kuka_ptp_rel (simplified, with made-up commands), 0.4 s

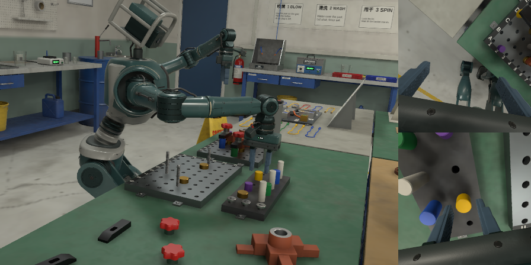R joints 91 72 -89 87 -89 92 -46, 459 -458 59, -1 0 -100, -88 48 1, 38. L joints 110 46 -76 97 -71 115 -123, 425 225 263, 0 0 -100, 0 -100 0, 110. Torso joints 280. Base. Camera 139 -1678 467, 9 97 -24, 99 -8 7

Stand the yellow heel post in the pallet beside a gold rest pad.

R: PTP_REL {A1 -1.71, A2 0.00, A3 -0.51, A4 -0.11, A5 -0.42, A6 -2.16, A7 -0.12}
